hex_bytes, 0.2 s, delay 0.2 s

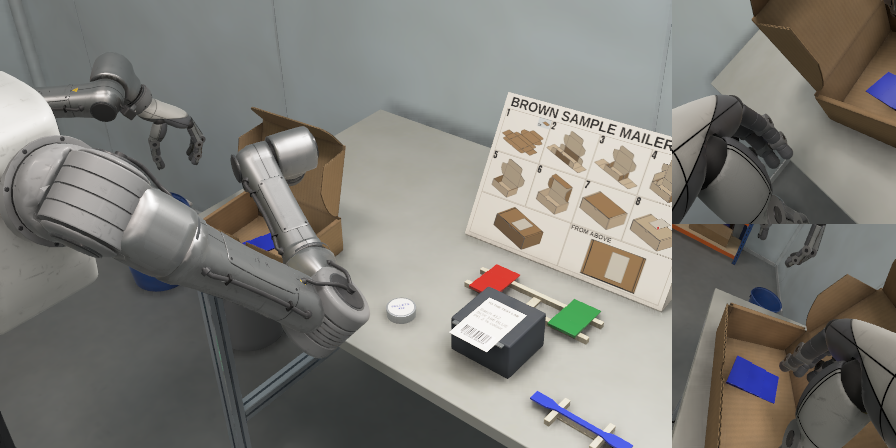R -188 920 1367, -1 100 3, -39 -3 92, 95, tips 9 -5 134, 25 104 137, 7 108 135, -11 109 132. L -408 897 1578, -8 100 -4, -89 -9 -44, 54, tips 13 -16 134, 25 -86 135, 6 -86 135, -11 -86 131. Base. Camera 1846, -4 57 82, 100 8 0

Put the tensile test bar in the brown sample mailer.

6D560181180C7FE90C2C380581D7FD7FE7F08048007E28018007DC7FE8008008008008008007A9800800800800800800800800800800800800800800800
